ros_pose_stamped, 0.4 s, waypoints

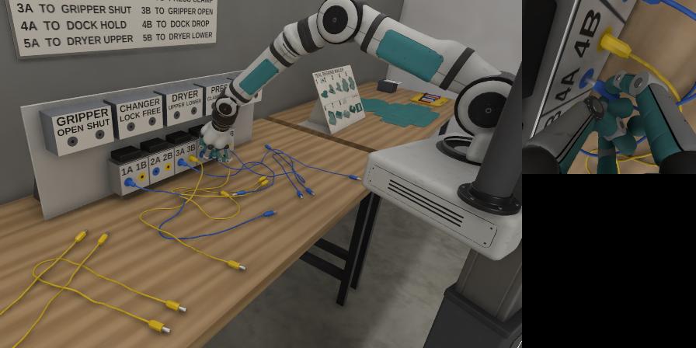R 781 240 67, 46 0 -89, -87 18 -46, 29, tips 0 29 99, 10 -7 145, 16 22 108, -10 7 145, 14 5 118. Base. Camera -252 791 593, 71 -54 -45, -57 -82 9
pose: {position: {x: 0.7810, y: 0.2403, z: 0.0665}, orientation: {x: -0.622, y: 0.746, z: -0.153, w: 0.184}}
gripper: {position: 0.0291}
thumb: {thumb_x: 0.0000, thumb_y: 0.0285, thumb_z: 0.0990}
index: {index_x: 0.0100, index_y: -0.0066, index_z: 0.1448}
middle: {middle_x: 0.0157, middle_y: 0.0221, middle_z: 0.1081}
ring: {ring_x: -0.0101, ring_y: 0.0067, ring_z: 0.1453}
little: {little_x: 0.0144, little_y: 0.0047, little_z: 0.1183}
base: {forward: 0.0000, left: 0.0000, turn_left: 0.000}

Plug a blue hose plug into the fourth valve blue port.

pose: {position: {x: 0.7817, y: 0.2409, z: 0.0667}, orientation: {x: -0.622, y: 0.745, z: -0.153, w: 0.184}}
gripper: {position: 0.0257}
thumb: {thumb_x: 0.0000, thumb_y: 0.0279, thumb_z: 0.1004}
index: {index_x: -0.0080, index_y: 0.0025, index_z: 0.1318}
middle: {middle_x: 0.0156, middle_y: 0.0222, middle_z: 0.1082}
ring: {ring_x: 0.0049, ring_y: -0.0063, ring_z: 0.1323}
little: {little_x: 0.0156, little_y: 0.0054, little_z: 0.1164}
